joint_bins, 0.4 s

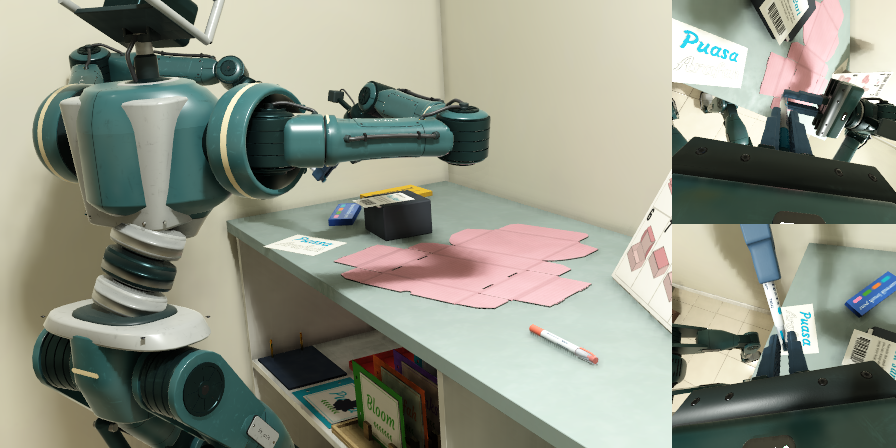R joints 83 49 -80 112 110 -57 -33, 422 -46 967, 0 71 -70, 100 0 1, 12. L joints 114 43 -108 110 132 -44 51, 424 20 1020, 1 -71 -71, 0 -71 71, 12. Torso joints 329. Base. Camera -1059 -1162 1338, 78 57 -25, 58 -81 -8

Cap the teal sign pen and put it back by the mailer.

128 128 128 128 128 128 128 0 128 128 128 128 128 128 128 73 128 128 128 128
